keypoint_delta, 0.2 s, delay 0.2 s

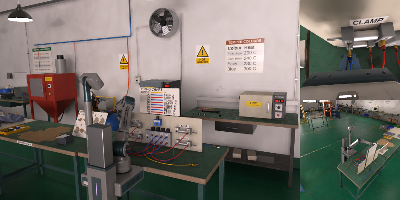R -246 620 2365, 25 88 41, 86 0 -51, 14. Base. Camera 1625, 0 16 99, 100 3 0

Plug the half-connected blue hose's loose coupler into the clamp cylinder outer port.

R505499505511499493488499507 B500500500
